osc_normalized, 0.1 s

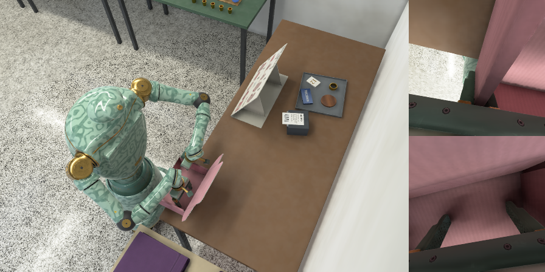R 459 -41 16, 15 0 -99, 0 -100 0, 100. L 377 117 31, -35 0 -94, 1 -100 0, 9. Base. Camera 987 -524 1715, -31 42 -85, 87 48 -7

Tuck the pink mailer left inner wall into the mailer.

[0.000, 0.000, 0.000, 0.000, 0.000, 0.000, -0.82, 0.000, 0.000, 0.000, 0.000, 0.000, 0.000, 0.93, 0.000, 0.000, 0.000]
